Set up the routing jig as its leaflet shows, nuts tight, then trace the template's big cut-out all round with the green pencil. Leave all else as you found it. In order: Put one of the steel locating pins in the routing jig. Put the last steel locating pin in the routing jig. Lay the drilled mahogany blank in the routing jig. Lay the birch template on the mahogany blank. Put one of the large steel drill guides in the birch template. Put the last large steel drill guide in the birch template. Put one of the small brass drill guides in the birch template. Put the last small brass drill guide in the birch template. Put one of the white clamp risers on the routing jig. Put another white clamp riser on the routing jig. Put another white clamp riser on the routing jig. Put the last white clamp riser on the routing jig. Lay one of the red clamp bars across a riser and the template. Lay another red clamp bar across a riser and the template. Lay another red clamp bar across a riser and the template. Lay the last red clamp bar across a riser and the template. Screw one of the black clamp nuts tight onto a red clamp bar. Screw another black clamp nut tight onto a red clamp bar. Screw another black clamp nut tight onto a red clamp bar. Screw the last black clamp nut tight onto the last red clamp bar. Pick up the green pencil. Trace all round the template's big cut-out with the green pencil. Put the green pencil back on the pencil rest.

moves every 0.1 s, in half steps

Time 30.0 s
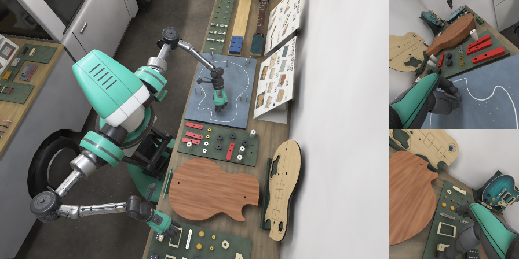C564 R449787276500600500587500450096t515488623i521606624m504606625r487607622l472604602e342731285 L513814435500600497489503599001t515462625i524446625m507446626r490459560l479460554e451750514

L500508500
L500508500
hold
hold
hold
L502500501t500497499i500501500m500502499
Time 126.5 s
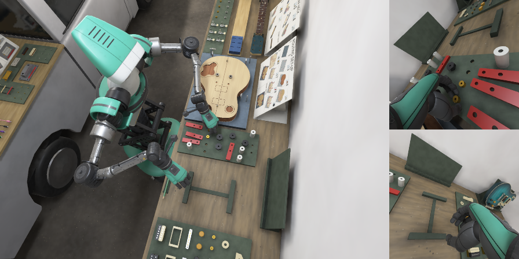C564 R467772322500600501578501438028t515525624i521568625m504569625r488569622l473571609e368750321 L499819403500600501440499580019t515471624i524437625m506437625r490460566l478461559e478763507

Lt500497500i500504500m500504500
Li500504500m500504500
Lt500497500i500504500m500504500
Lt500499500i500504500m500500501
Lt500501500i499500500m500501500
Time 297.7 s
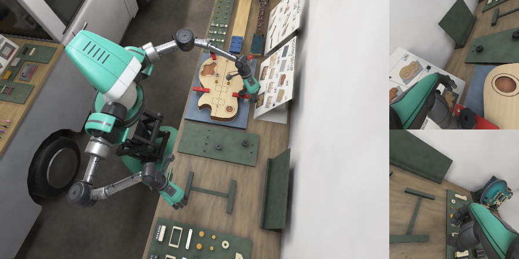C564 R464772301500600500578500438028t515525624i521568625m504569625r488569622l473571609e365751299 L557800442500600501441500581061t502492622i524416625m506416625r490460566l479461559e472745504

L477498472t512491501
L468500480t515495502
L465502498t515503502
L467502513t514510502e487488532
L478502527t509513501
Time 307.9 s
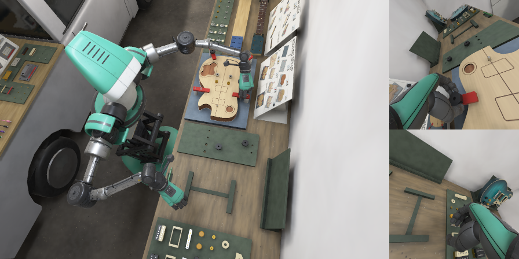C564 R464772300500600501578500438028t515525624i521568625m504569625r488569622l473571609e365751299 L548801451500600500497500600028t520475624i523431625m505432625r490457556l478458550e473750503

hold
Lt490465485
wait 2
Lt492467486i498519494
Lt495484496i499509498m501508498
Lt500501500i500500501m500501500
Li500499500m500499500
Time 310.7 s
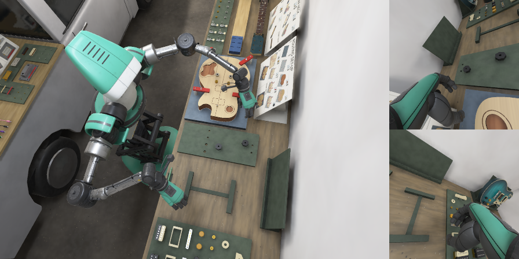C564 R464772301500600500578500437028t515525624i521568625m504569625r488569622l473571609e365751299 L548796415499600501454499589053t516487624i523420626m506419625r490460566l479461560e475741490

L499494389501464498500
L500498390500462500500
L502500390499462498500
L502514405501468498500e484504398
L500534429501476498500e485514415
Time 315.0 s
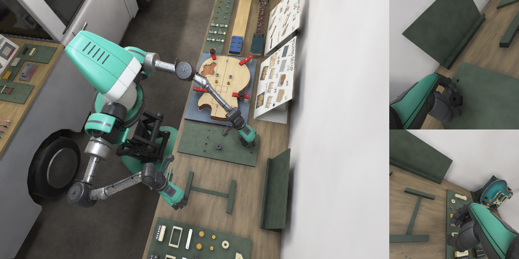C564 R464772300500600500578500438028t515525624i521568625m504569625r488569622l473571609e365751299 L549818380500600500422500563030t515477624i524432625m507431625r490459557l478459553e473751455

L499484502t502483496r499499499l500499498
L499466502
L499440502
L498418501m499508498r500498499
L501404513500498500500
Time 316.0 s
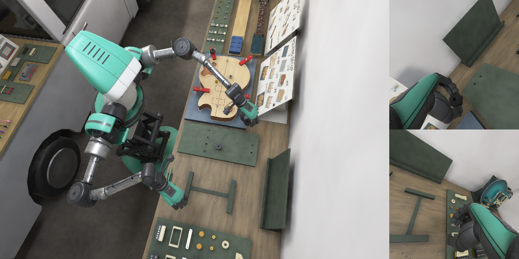C564 R464772301500600501578500438028t515525624i521568625m504569625r488569622l473571609e365751299 L550790398501600500415501553030t515477624i524432625m506431625r490457556l478458551e474731474

L509498605501482502500
L508500602499480502500
L509498605500480500500
L511498607502480501500
L513500608501480502500e487508567
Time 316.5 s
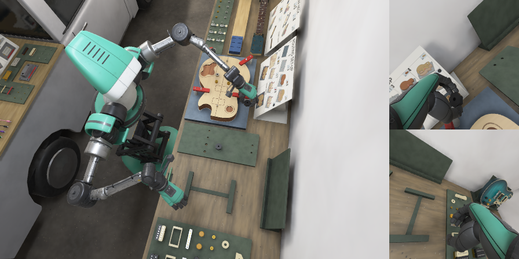C564 R464772301500600501578500438028t515525624i521568625m504569625r488569622l473571609e365751299 L553790430500600500406500535030t515477624i524432625m506431625r490457556l478458551e471727495

L515500606499482502500e487518567
L513500606500482500500
L511498605502480501500
L509498605502480501500
L510498603500482500500e481520551
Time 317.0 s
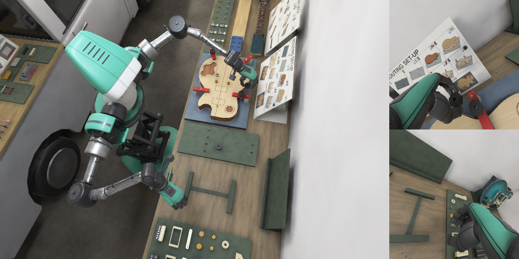C564 R464772300500600501578500438028t515525624i521568625m504569625r488569622l473571609e365751299 L557790459500600500401500517030t515477624i524432625m506431625r490457556l478458551e465731512

L511498605500480500500
L512500610500480500500
L510498609500480500500
L508498609502480501500e479506531
L509498605502482501500e480502526
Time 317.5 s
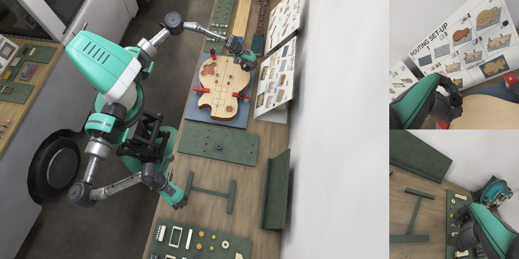C564 R464772301500600501578500438028t515525624i521568625m504569625r488569622l473571609e365751299 L559790489500600500400500498030t515477624i524432625m506431625r490457556l478458551e459735524

L510500603500482500500
L514502604500480500500
L514506602502480501500
L514512581500484500500
L509522557500490500500
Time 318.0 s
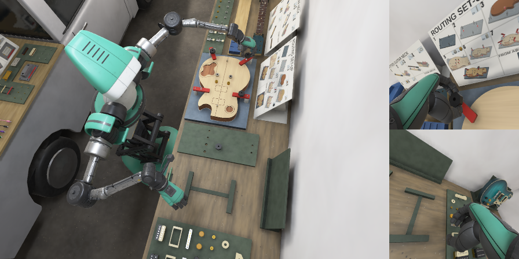C564 R464772301500600500578500438028t515525624i521568625m504569625r488569622l473571609e365750299 L562791513499600500401499483030t515477624i524432625m506431625r490457556l478458551e456738529

L504526528
L500524508502498499500
L500514500
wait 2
L498500499
hold
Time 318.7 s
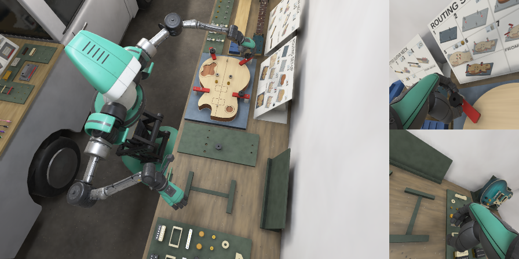C564 R464772301500600500578500438028t515525624i521568625m504569625r488569622l473571609e365750299 L563796516500600501402500481030t515477624i524432625m506431625r490457556l478458551e456740529

hold
L498502501t500483496
L493506502
L494508500
L498508501
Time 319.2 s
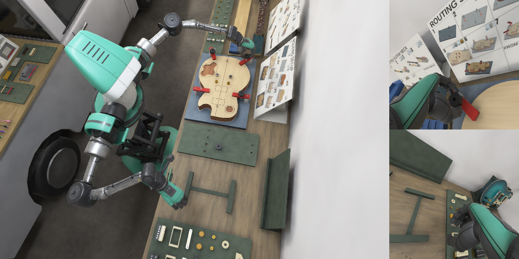C564 R464772301500600500578500438028t515525624i521568625m504569625r488569622l473571609e365750299 L562798516500600501402500481030t514477624i524432625m506431625r490457556l478458551e455741530

L498508501
L498508501
L498512501
L499514502
hold
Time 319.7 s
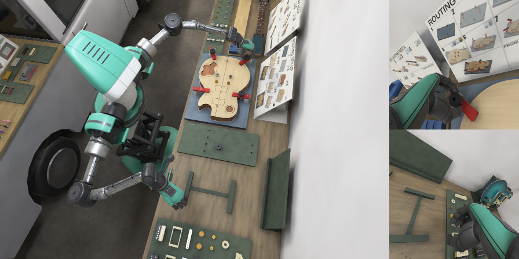C564 R464772300500600501578500437028t515525624i521568625m504569625r488569622l473571609e365750299 L562800516500600501402500481030t514476624i524432625m506430625r490457556l478458551e455742530

hold
hold
hold
L517500520t501492498i499505499m500505498
L536498535t500499500i500500501m500501500
L544498536t498497499i500497500m500496501
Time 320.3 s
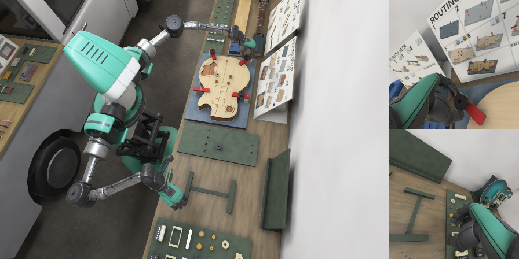C564 R463772300500600501578500438028t515525624i521568625m504569625r488569622l473571609e365750299 L565799520499600501402499481035t515485625i523435625m506435624r490457556l478458551e458742527

L544500521t500493499i501494500m500493501
L541500503t503494500i500496500m500495501
L534498491t504498500i500496500m500496500
L524496480t504505500i500490500m500492500r500502504l500501503
L517498471t505512500i500487500m500488500r500501503
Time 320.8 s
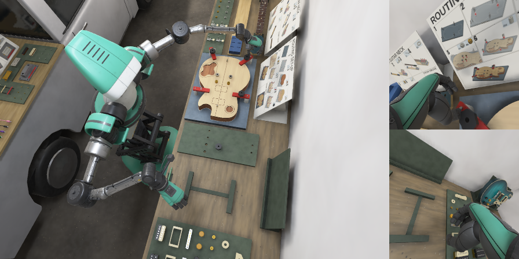C564 R464772301500600500578500438028t515525624i521568625m504569625r488569622l473571609e365750300 L574800522500600501402500481041t510480623i524424625m506424625r490458558l478459552e466745518

L507498467t507515500i500489500r500502507l501502506
L496498462t509518501r500500504l500501503
L484500462t511521501r500500504
L473502471t512526501r500500502l500500502
L465504490t506528499r500500502
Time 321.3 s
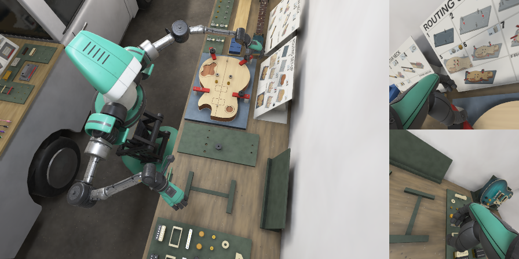C564 R464772300500600501578501437028t515525624i521568625m504569625r488569622l473571609e365750299 L573800514499600501402500481059t522490625i524416625m506416626r490459563l478460556e465744519

L467500507t499518498r500500502
L474498518t495496500r500500502l501500502
L483498524t493488501r500501501
L493498525t494486501r500501501
L503498526l500501501
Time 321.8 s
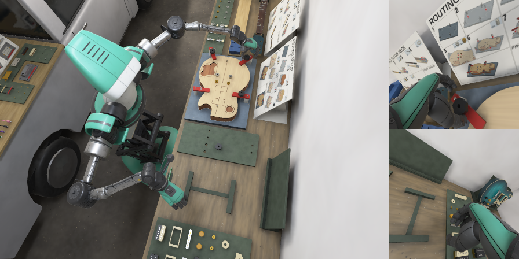C564 R464772301500600501578500438028t515525624i521568625m504569625r488569622l473571609e365750299 L567800519500600501402500481066t517497624i524416625m506416626r490460566l479460559e459743526

L514500525t498492500
L523502521t498491500
L531502509t499489500
L533500495t501488500
L529500479t503489501
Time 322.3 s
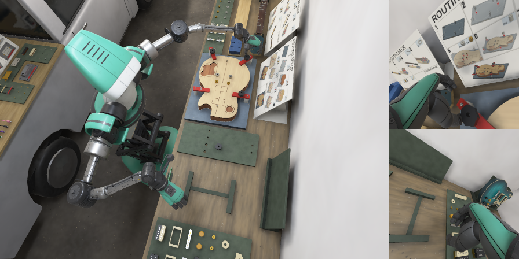C564 R464772301500600500578500438028t515525624i521568625m504569625r488569622l473571609e365750299 L573800523500600501402500481059t509490624i524416625m506416626r490460566l478461560e464745520

L523500469t505492501
L512498464t509495501
L498500462t511500501e503484497
L487500467t511507501e490484514
L476502476t509513501e482486526
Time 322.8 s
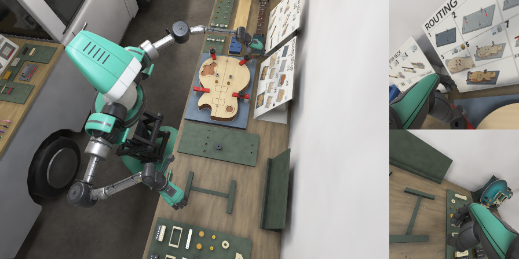C564 R464772300500600501578501437028t515525624i521568625m504569625r488569622l473571609e365751299 L574799515500600501402500481046t519477624i524416625m506416626r490460566l478461560e466744517

L469502491t504516501
L469502506t500516500
L476502518t497511500
L482502526t494508500
L492500529t493504500
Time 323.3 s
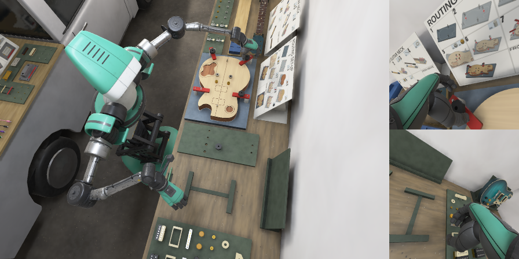C564 R464772300500600501578500437028t515525624i521568625m504569625r488569622l473571609e365751299 L567800518500600501402500480066t522497624i524416625m506416626r490460566l479461560e460742525

L501498532t492500500
L512498524t492496500
L522500519t493493500
L527500506t495491500
L531500494t498490500
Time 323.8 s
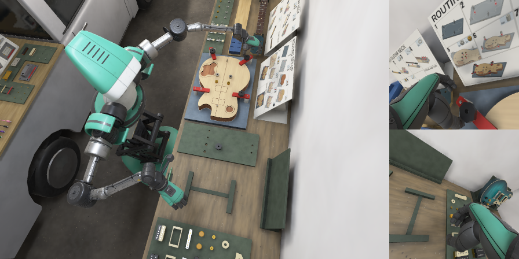C564 R464772301500600500578500438028t515525624i521568625m504569625r488569622l473571609e365751299 L571800523499600501402500481067t509498624i524416625m506416626r490460566l479461560e462744522

L528500483t502489500
L522500473t506489500
L511498463t510491501
L500498458t514495501
L488500461t515502502
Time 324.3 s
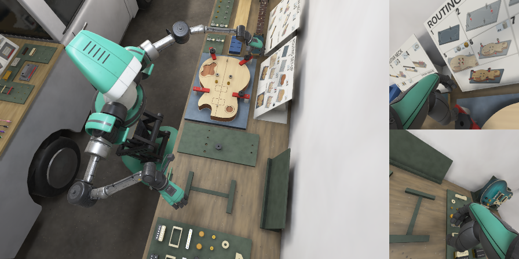C564 R464772301500600500578500438028t515525624i521568625m504569625r488569622l473571609e365751300 L575799517500600501402500481043t508474622i524416625m506416626r490460566l479461560e466745517

L475504470t515511503
L468506487t512518503
L467506505t505519502e477486531
L474504519t500516500
L483500524t498510499
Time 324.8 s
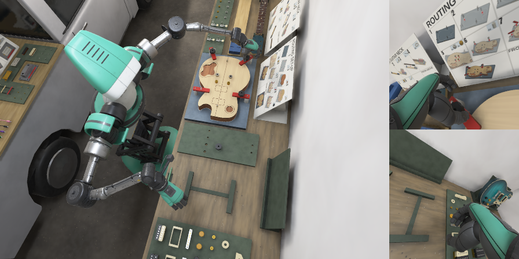C564 R464772301500600500578500438028t515525624i521568625m504569625r488569622l473571609e365750299 L568800516500600501402500481064t524495625i524416625m506416626r490460566l479461560e461742524

L492502527t496506499
L502498528t495501500
L514498523t494498500
L522498519t493494500
L527500508t493491500
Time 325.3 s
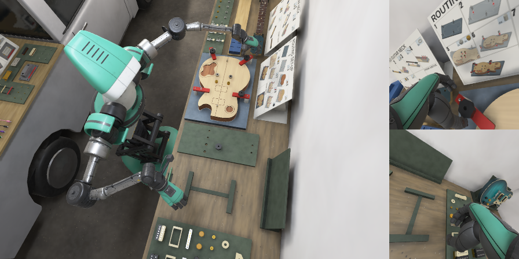C564 R463772301500600500578500438028t515525624i521568625m504569625r488569622l473571609e365750299 L569800523500600501402500481069t515500624i524416625m506416626r490460566l479461560e461743524

L533500495t496489500
L530500482t500489500
L523500469t505489501
L513500462t510490501
L501498459t514494502
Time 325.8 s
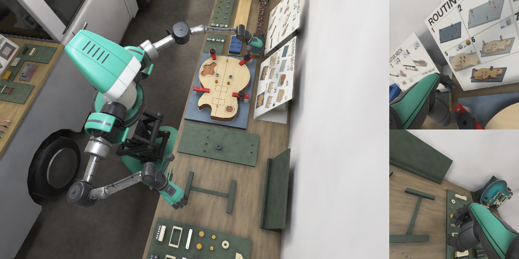C564 R464772301500600500578500438028t515525624i521568625m504569625r488569622l473571609e365750300 L575800520500600501402500481053t504484623i524416625m506416626r490460566l479461560e466745516

L488500461t515502502
L477502471t515510502
L468504489t510516502
L465504505t504517501
L472500517t499513500
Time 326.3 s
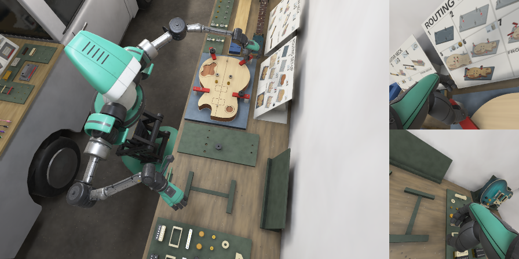C564 R464772300500600501578500437028t515525624i521568625m504569625r488569622l473571609e365750299 L569800515500600501402500481059t524490625i524416625m506416626r490460566l479461560e462743523

L481502522t497510499
L490500514t495505499
Lt494501500
Lt493498500
Lt494495500
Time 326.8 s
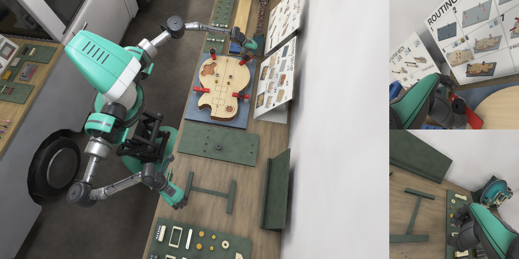C564 R464772301500600500578500438028t515525624i521568625m504569625r488569622l473571609e365750299 L567800517500600501402500481066t519497624i524416625m506416626r490460566l479461560e459743526

L501500502t495494500
L502500513t496493500e503494497
L508500523t496492500
L516500525t495491500
L524500519t497489500
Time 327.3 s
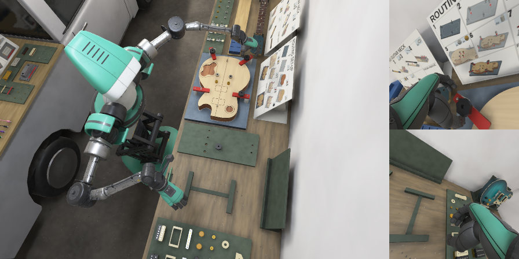C564 R463772301500600500578500438028t515525624i521568625m504569625r488569622l473571609e365751299 L568800522500600501402500481065t512496624i524416625m506416626r490460566l479461560e460743525

L531500509t500488501
L533500495t503489501
L528500481t505490501
L521500471t508493500
L510500465t511497500
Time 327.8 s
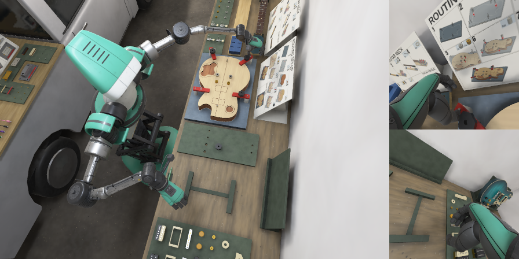C564 R464772301500600500578500438028t515525624i521568625m504569625r488569622l473571609e365751299 L575800520500600501402500481049t508480623i524416625m506416626r490460566l479461560e466745517

L496500463t512503501
L484500468t512509501
L474502480t509515502
L470502496t503517501
L469500506t499517501
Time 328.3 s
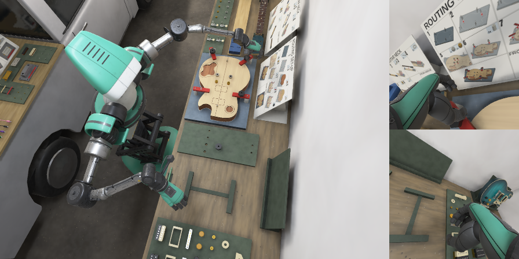C564 R464772300500600501578500437028t515525624i521568625m504569625r488569622l473571609e365751299 L570800514500600501402500481057t524487625i524416625m506416626r490460566l479461560e463743521

L473500515t496512500
L481500524t494509499
L492500527t493504499
L502500528t493500499
L514500525t494496500
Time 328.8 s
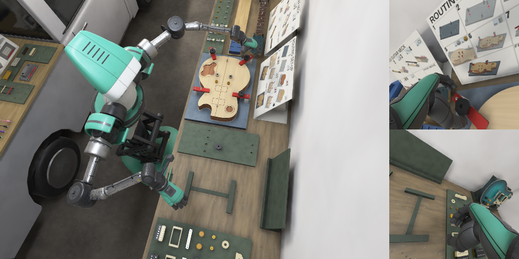C564 R464772301500600500578500438028t515525624i521568625m504569625r488569622l473571609e365751299 L567800521500600501402500481068t516499624i524416625m506416626r490460566l479461560e459743526

L522500517t496495500
L529498506t497493500
L532500497t500491501
L528500483t503490501
L520498473t506490501
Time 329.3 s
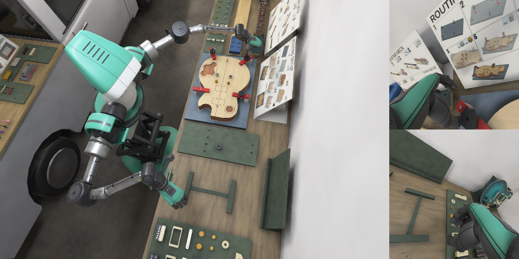C564 R464772301500600500578500438028t515525624i521568625m504569625r488569622l473571609e365751299 L574801522499600501402500481062t505493623i524416625m506416626r490460566l479461560e465745518

L511498463t510492501e509494484
L501500459t514495501e502484494
L491500460t516502501
L478502467t516510502
L468506482t516517502
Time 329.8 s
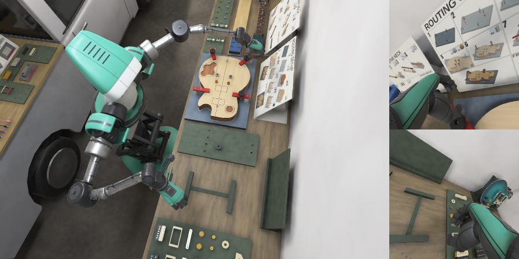C564 R464772300500600501578501437028t515525624i521568625m504569625r488569622l473571609e365751299 L573800514500600501402500482047t520478623i524416625m506416626r490460566l479461560e465742518

L465506500t509521502
L472500519t502516500e475504535
L482498526t499511500e482510526
L492502527t495502500
L503500526t494498500
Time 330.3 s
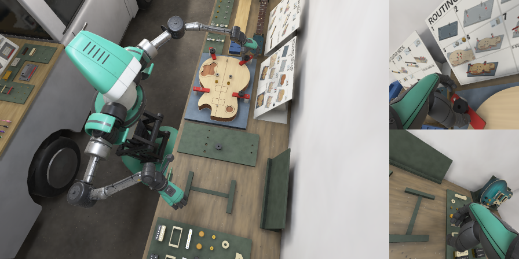C564 R464772301500600500578500437028t515525624i521568625m504569625r488569622l473571609e365751299 L567800519500600501402500481068t524499624i524416625m506416626r490460566l479461560e459743526

L512500522t492494500
L522502519t491491500
L530502513t490487500
L536502506t489482500
L538502496t488476500
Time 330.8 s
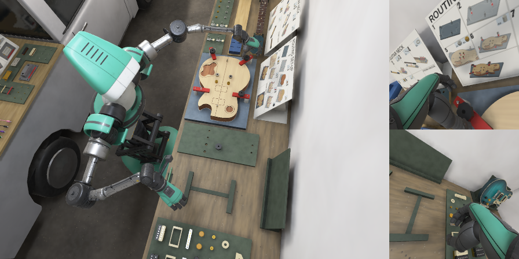C564 R462771300500600501578500438028t515525624i521568625m504569625r488569622l473571609e365751299 L570801521499600501402499481080t521511623i524416625m506416626r490460566l479461560e464745520

L537500488t487470500
L531500480t489464499
L522500475t493459498
L512500474499500498500t498457498
L504498478t504458497
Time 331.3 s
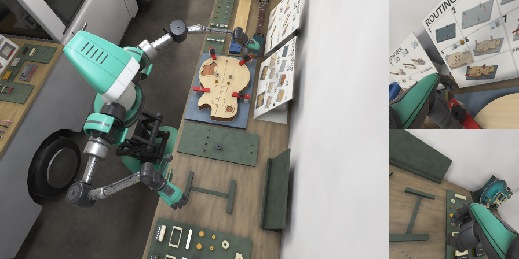C564 R463771301500600500578500438028t515525624i521568625m504569625r488569622l473571609e365751299 L570801516499600501402499480074t502505622i524416625m506416626r490460566l479461560e464745520

L498498487t508460497
L493496494t512464497
L494496505t513467496
L499496512t514470496e491492510
L507496521t514473496
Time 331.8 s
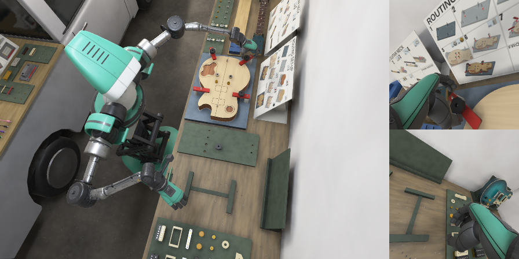C564 R463771300500600500578500437028t515525624i521568625m504569625r488569622l473571609e365751299 L566801518499600501402499481060t511490623i524416625m506416626r490460566l479461560e459743526

L515496527t511474496
L524496526t508474497
L529496521
L516498523t499470497
L497500524t496467496
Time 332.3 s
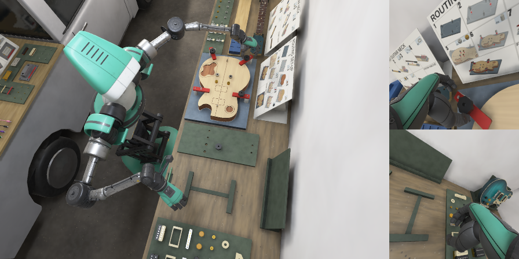C564 R463772300500600501578500437028t515525624i521568625m504569625r488569622l473571609e365751299 L567800522499600500402499481065t525496624i524416625m506416626r490460566l479461560e460744525

L481502507t495466496
L474504482t493470496
L476504460t498488498
L484500454t500498500
L494500463t504508502
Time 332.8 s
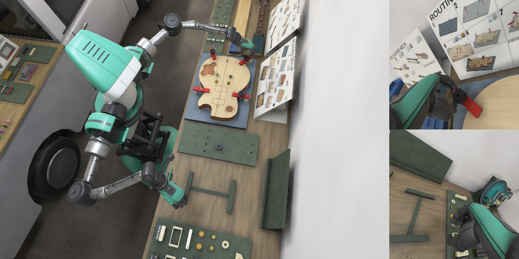C564 R464771301500600500578500438028t515525624i521568625m504569625r488569622l473571609e365751300 L561801519500600501402500480032t506463620i524416625m506415626r490460566l479461560e454743531

L499498475t506515504
Lt512518504
Lt510515502m501502500
Lt504513501
Lt499509500
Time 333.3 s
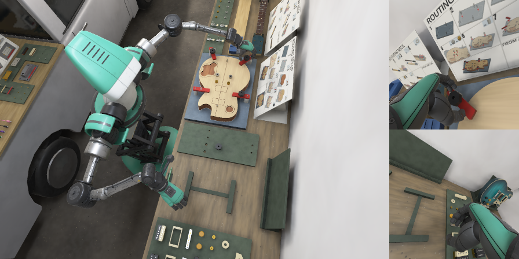C564 R464772300500600501578500437028t515525624i521568625m504569625r488569622l473571609e365751299 L561801516500600501402500481056t518487624i524416625m507416626r490460566l479461560e455743531

L499500504t497505500
L498500501
L498500501m499500500
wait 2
Lt499497500i500503500m500503500
Lt499491500i500509500m500509500
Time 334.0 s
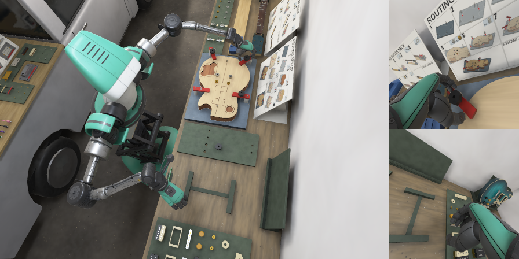C564 R464772300500600500578500437028t515525624i521568625m504569625r488569622l473571609e365751299 L561801517500600500402500481059t515490624i524416625m506416626r490460566l479461560e454743531

Lt500488500i500512500m500512500
L500500500t500489500i500512500m500512500
Lt500490500i500512500m500513500
Lt500490500i500511500m500506500
Lt500492500i500507500m500507499
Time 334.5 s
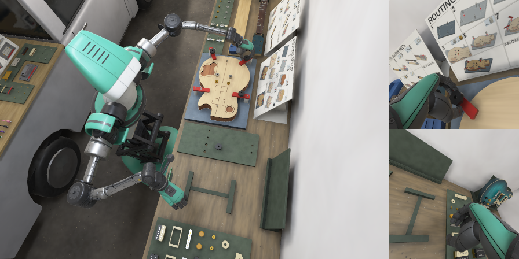C564 R464772301500600500578500438028t515525624i521568625m504569625r488569622l473571609e365751299 L561801517500600500402500480030t515475625i524430626m506431626r490460566l478461560e454743531

Lt500496500i499504499m500505499
Lt500499499i499506499m500503499
Lt502485496i498514497m500508497r500500498l501499498
Lt503472490i497520495m500514494r500500497
Lt504467487i496523493m500516493l501499497
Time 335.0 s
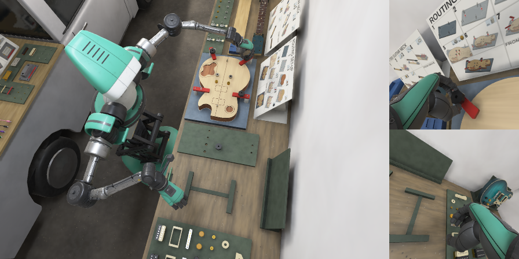C564 R464772301500600500578500438028t515525624i521568625m504569625r488569622l473571609e365751299 L561800518500600500402500480021t515470624i525431626m505436625r490460565l479461558e454743531

Lt504471488i496522493r500500497
Lt504474490i496521494m501512495r500500497l501500498
Lt504477492i497521494m501511496r500500497l501500498
Lt503478492i497520494m501510496r500500497l500500498
Lt502481494i497519495m501509497r500500497l500500498
